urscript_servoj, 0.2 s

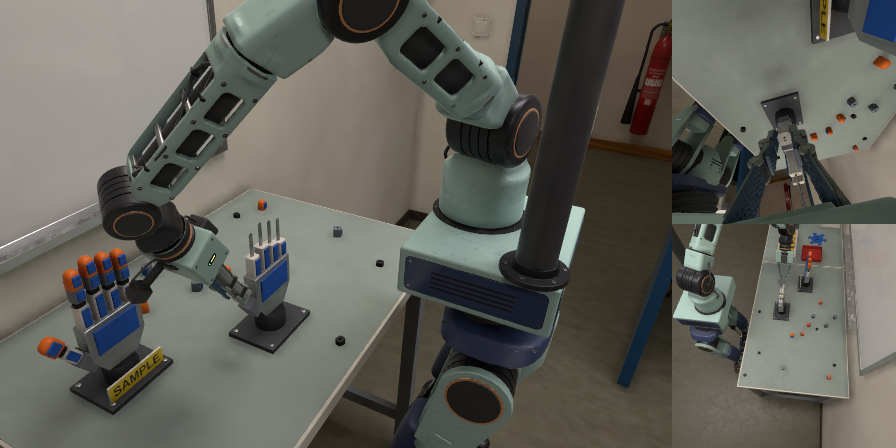R joints -75 51 -31 98 1 63 -43, 351 246 144, 1 -57 -82, 100 1 0, 21. Torso joints 434. Base. Camera -125 759 644, 42 -77 -48, -87 -49 1
servoj([-1.3011, 0.8828, -0.5433, 1.7087, 0.0126, 1.0999, -0.7551])
rq_move(216)
set_torso([0.434])
set_base([0.000, 0.000, 0.0000])

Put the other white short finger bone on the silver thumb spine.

servoj([-1.3012, 0.9015, -0.5531, 1.7427, 0.0297, 1.0459, -0.7694])
rq_move(254)
